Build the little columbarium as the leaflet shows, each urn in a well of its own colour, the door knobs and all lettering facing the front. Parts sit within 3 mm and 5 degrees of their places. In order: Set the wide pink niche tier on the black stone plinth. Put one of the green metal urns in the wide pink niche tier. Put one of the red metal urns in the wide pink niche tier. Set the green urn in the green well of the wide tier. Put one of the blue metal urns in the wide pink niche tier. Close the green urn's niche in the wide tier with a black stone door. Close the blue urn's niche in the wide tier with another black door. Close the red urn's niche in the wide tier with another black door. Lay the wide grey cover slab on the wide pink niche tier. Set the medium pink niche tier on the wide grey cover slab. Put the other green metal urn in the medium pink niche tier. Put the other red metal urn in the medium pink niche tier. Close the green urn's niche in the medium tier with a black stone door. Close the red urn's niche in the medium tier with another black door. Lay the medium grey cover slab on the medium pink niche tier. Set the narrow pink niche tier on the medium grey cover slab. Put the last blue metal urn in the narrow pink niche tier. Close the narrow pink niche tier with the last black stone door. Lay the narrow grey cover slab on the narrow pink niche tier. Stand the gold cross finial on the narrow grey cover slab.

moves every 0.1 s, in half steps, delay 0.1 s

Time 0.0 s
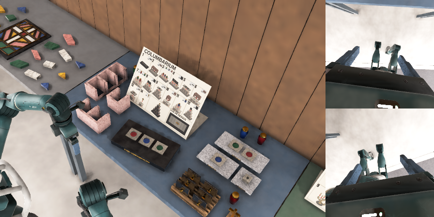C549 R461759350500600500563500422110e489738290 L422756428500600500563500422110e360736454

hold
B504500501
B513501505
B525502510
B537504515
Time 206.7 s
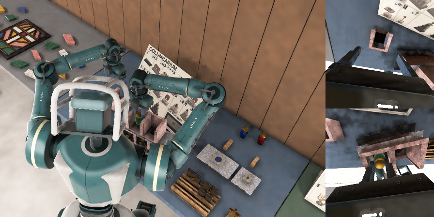C549 R485776479499600500586501449028e555713452 L453781534500600501575500434104e388735497

R500508500
hold
hold
R502500502
R502502504500500498500
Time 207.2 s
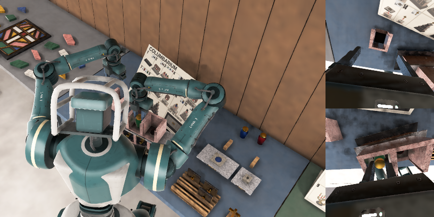C549 R485779479499600500586501449028e555714453 L453781534500600501575500434104e388735497

hold
hold
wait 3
R502500500
hold
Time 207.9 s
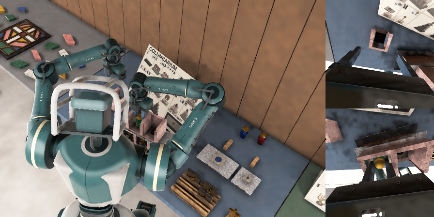C549 R486779479500600500586500449028e555714453 L453781534500600501575500434104e388735497

R500502500
hold
R500504500
R500504500
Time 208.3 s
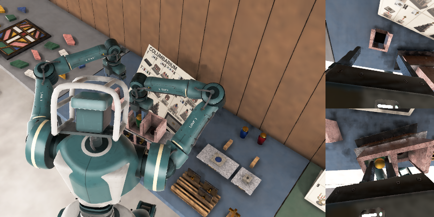C549 R486780479500600500586500449028e555714453 L453781534500600501575500434104e388735497

R500500500
hold
hold
hold
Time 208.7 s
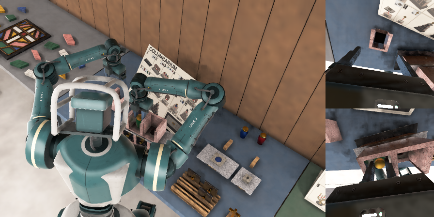C549 R486780479500600500586500449028e555714453 L453781534500600501575500434104e388735497

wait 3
R500498500
hold
hold
R500498498
hold
R500502500
hold
R500504500
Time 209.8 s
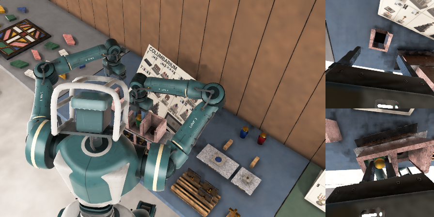C549 R486780479500600500586500449028e555714453 L453781534500600501575500434104e388735497

hold
R500502500
R500502502
R500504502
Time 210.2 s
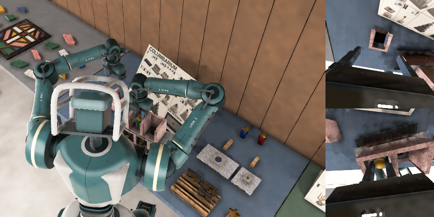C549 R486781479500600500586500449028e555714453 L453781534500600501575500434104e388735497

R500504500
R500500500
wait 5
R500500500500500500515
R500500500500500500505
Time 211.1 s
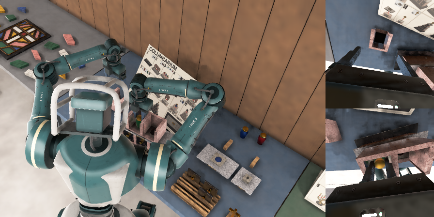C549 R486781479500600500586500449028e555715453 L453781534500600501575500434104e388735497

hold
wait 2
R500494500
R500484500
R500460500
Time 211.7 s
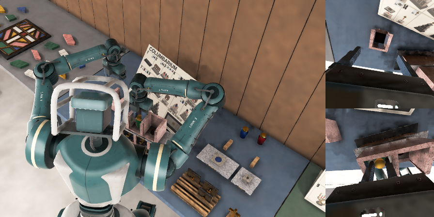C549 R486781479500600500586500449031e555715453 L453781534500600501575500434104e388735497

R500438500
R510434499
R528440494500502500500
R549462491500504500500e536494460
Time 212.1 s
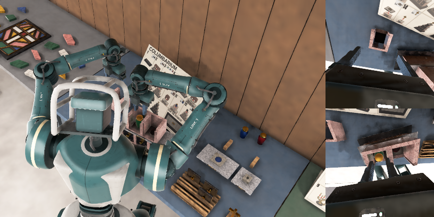C549 R487768479500600500586500449033e556711450 L453781534500600501575500434104e388735497

R567486488498506500505
R579502486498506500500
R581506486500506500500
R581506486500506500500e551528443
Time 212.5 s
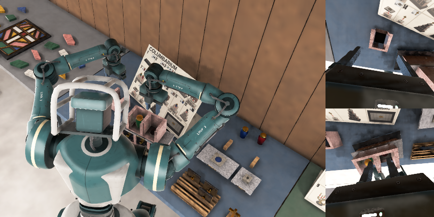C549 R502765476500600500584500445038e566713441 L453781534500600501575500434104e388735497

R579506486500506498500
R579506490500506498500
R581506492498508500500
R581506492498508500500
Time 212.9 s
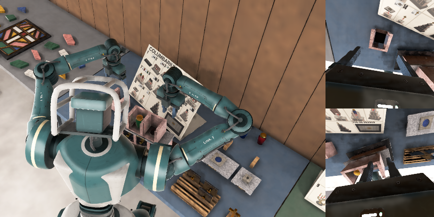C549 R520766474500600500581500441038e577720428 L453781534500600501575500434104e388735497

R579506492500506498505e527530447
R577506492500506498500
R577504490500506500500
R579506488500506500500
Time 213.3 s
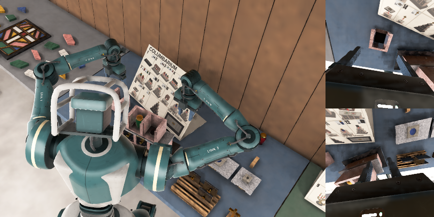C549 R537767472500600500578500437043e583728417 L453781534500600501575500434104e388735497

R579506486500506498500
R575506488500506498500
R577508492500506500500
R578514500500506500500
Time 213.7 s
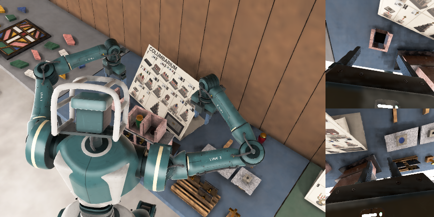C549 R554769469499600500575500434043e587736407 L453781534500600501575500434104e388735497

R578520506500506498500
R578526510500506498500
R573528512500506500500e501506488
R575530514500506500500
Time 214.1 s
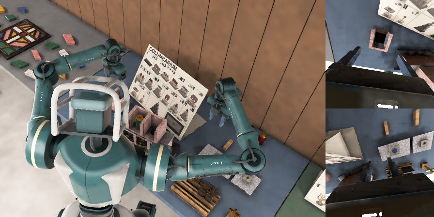C549 R571773471499600500572501431043e588742402 L453781534500600501575500434104e388735497

R573528514500504498500
R571530514500504498500
R571528516500506498504
R573530514500506498500
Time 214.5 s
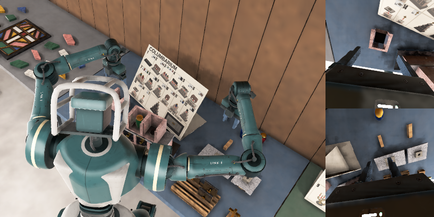C549 R587780474499600500569500428043e588743401 L453781534500600501575500434104e388735497

R571528514500504500500
R571526514500504500497
R573526516502506498500
R573526516502506498500
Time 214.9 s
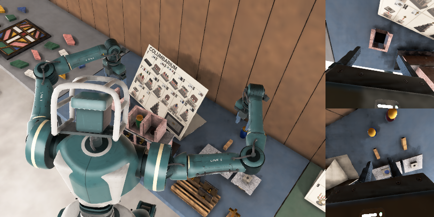C549 R603786477499600499567500425044e588743404 L453781534500600501575500434104e388735497

R573526514500504498500
R573526514500504498500
R575528516502506500500e491490550
R573530516502506500505
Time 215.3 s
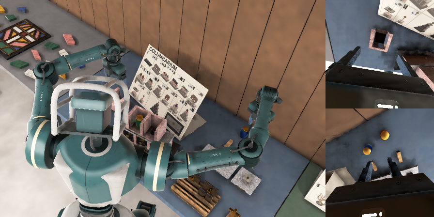C549 R620792479499600499564500423044e587742411 L453781534500600501575500434104e388735497

R569530516500504498500
R553542511500504498500
R534556508500502498497
R516552505
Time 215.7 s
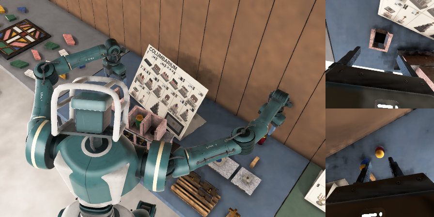C549 R633801482499600500561500421049e584743425 L453781534500600501575500434104e388735497

R504536504
R500518502
hold
R500502500
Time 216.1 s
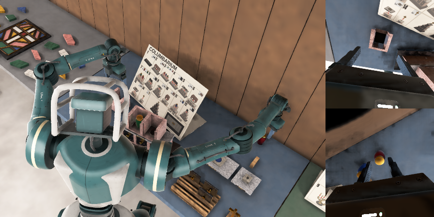C549 R634807482500600499561500421046e583746428 L453781534500600501575500434104e388735497

R500500500
hold
R500502500
R500506500500502500497
R500514502502502500507
R498520502
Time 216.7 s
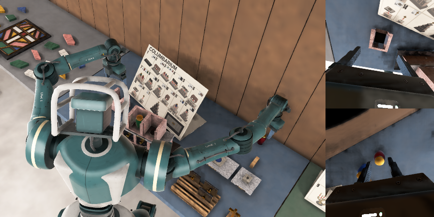C549 R634808482500600500561500421046e583746428 L453781534500600501575500434104e388735497

R500518500
R500512502
R500506502
hold
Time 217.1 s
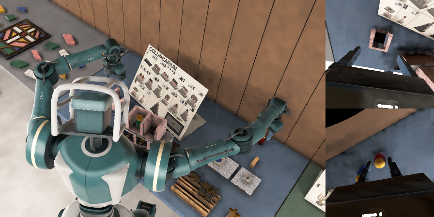C549 R634812483500600500560501420043e583748428 L453781534500600501575500434104e388735497

hold
R500500500500500500492
hold
R500500500500500500492
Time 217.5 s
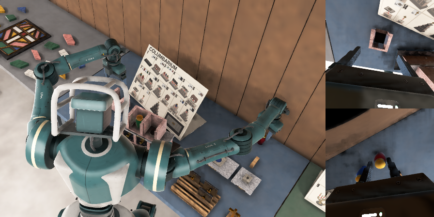C549 R634812483500600500560501420035e583748428 L453781534500600501575500434104e388735497

R500500500500500500492
R500500500500500500492
R500500500500500500492
hold
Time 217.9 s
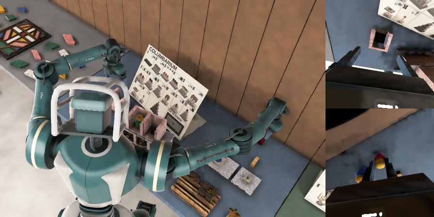C549 R634812483500600500560501420028e583748428 L453781534500600501575500434104e388735497

R500500500500500500492
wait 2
R498490500
R496476498
R488458493
R480442491
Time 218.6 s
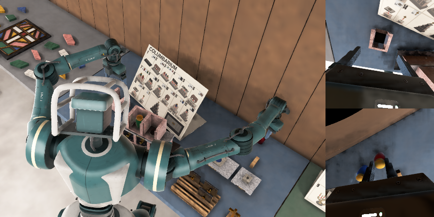C549 R634810483500600500560500420028e584747427 L454781534500600501575500434104e388735497

R465440486500496500500
R449446483500494500500
R439448481500494500500
R439450481498494502500
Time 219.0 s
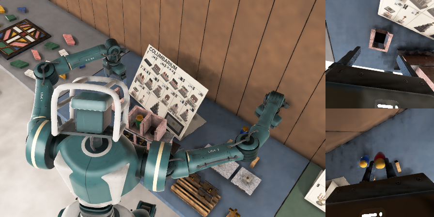C549 R626798480501600501562500422028e586743415 L453781534500600501575500434104e388735497

R439452481498494502500
R437454479500494502500
R437452479500494502500
R435450478500494502500
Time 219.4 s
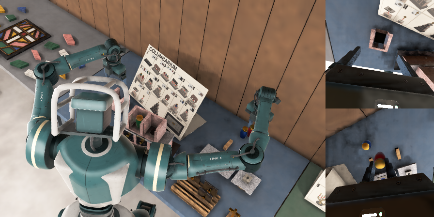C549 R613787475500600500566500425028e588743405 L453781534500600501575500434104e388735497

R435454482498494500500
R435458484498494500500
R431462488498494502500e499492490
R428468492500494502500
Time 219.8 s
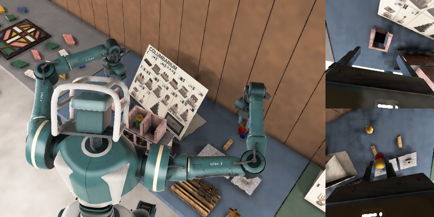C549 R599777471501600500569499428028e588744400 L453781534500600501575500434104e388735497

R424474494500492502500
R422478496500492502500
R420482500500494502500
R420484500498494502500
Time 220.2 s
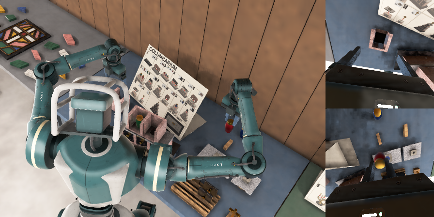C549 R583771470501600500573500432028e588742399 L454781534500600501575500434104e388735497

R422486500498494502500
R422486502500494500500
R424484502500494500500
R424482502500494502500e495470524
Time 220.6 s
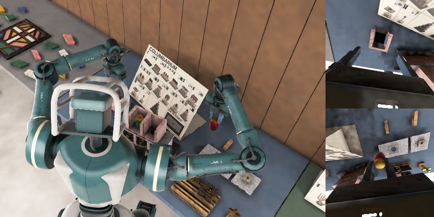C549 R565768470501600500576499435028e587739403 L453781534500600501575500434104e388735497

R422484502500494502500
R422484500500494500500
R422486500500492500500
R420484500500492502500
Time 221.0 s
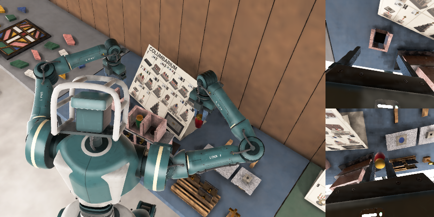C549 R548764470501600500579499438028e586733410 L453781534500600501575500434104e388735497

R420486502500494502500e480460537
R422486504500494502500
R422484504500494500500
R420482502500494500500
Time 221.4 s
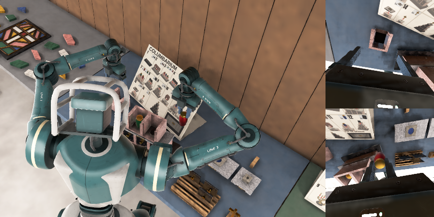C549 R531761470500600500582500442028e582725418 L453781534500600501575500434104e388735497

R420482500500494502500
R422482500500494502500e462456542
R426482500500494500500
R432484500500494500500
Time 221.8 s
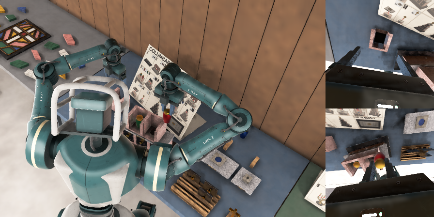C549 R513757470500600499584500446028e574715429 L454781534500600501575500434104e388735497

R450490499
R468494498500498502500
R486504499
R496514502
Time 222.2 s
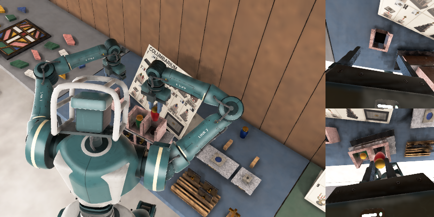C549 R502755470500600499586500449028e567710435 L453781534500600501575500434104e388735497

R502528502e504504500
R502538500
R500542498
R500546500
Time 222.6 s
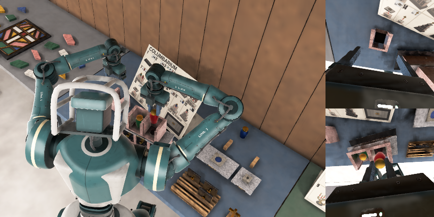C549 R501761470500600499586500449028e568711436 L453781534500600501575500434104e388735497

R502548500
R502548500
R500546502
R500542502e500510508
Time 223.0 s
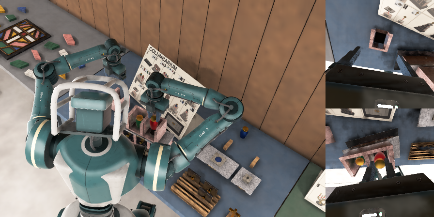C549 R502771470500600500586500449028e569715438 L453781534500600501575500434104e388735497

R500530500
R500520500
hold
R500502500
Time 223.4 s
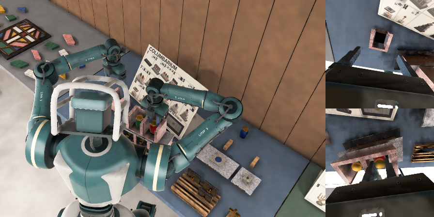C549 R502779470500600500586500449028e570717439 L453781534500600501575500434104e388735497

hold
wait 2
R498498498
R498500496
hold
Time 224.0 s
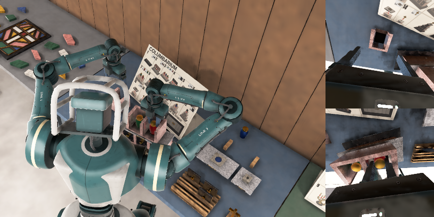C549 R501779470500600499586500449028e570718439 L453781534500600501575500434104e388735497

R500502500
hold
R500502500
R500502500
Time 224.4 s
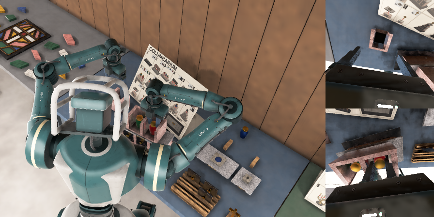C549 R501779470500600499586500449028e570718439 L453781534500600501575500434104e388735497

R500504500
hold
R500504500
R498504500
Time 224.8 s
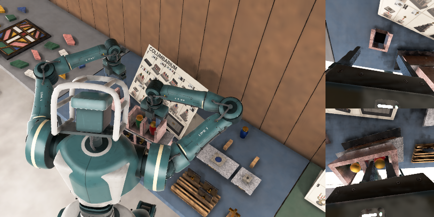C549 R501780470500600500586500449028e570718440 L453781534500600501575500434104e388735497

hold
R500502498
R500502498
R500502498
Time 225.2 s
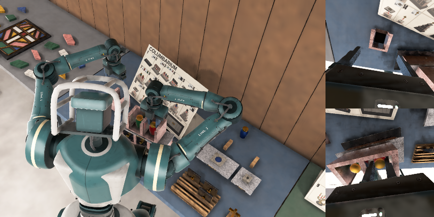C549 R501781470500600500586500449028e570718440 L453781534500600501575500434104e388735497

R500504498
R500500500500500500500
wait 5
R500500500500500500515
R500500498500500500505
hold
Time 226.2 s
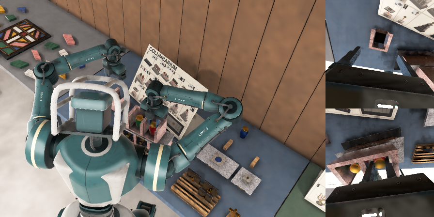C549 R501781470500600500586500449029e570718440 L453781534500600501575500434104e388735497

R500500500
R500498502
R500490502
R500478500
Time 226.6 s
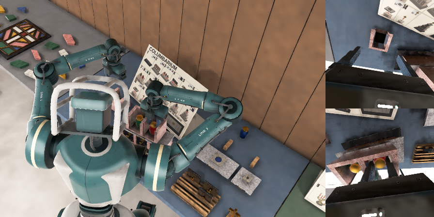C549 R501780470500600500586500449033e570718440 L453781534500600501575500434104e388735497

R500460498
R500448498
R500442500
R500446502
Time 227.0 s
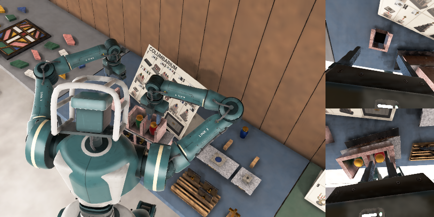C549 R501771470500600500586500449033e570716438 L453781534500600501575500434104e388735497

R500460500e492480492
R500476498
hold
hold
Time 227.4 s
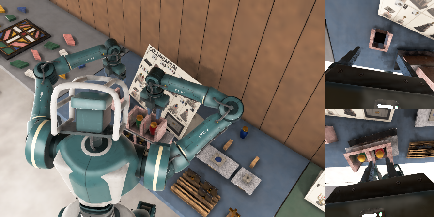C549 R501763470500600500586500449033e568712436 L453781534500600501575500434104e388735497

R502500502
hold
R500500500 B500501499
B502505491
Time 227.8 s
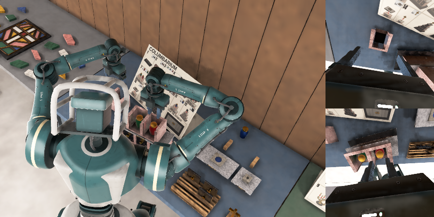C549 R501763470500600500586500449033e569712436 L453781534500600501575500434104e388735497

B506513477
B510521462
B513526452
B514528449
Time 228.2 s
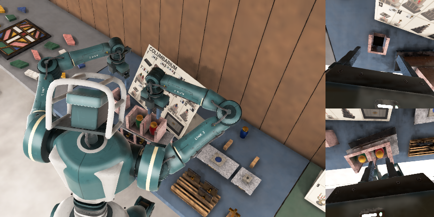C549 R501763470500600500581500442033e566712432 L459781538500600501569500428104e390735505

B513527451
B511524456
B508518466
B505510482
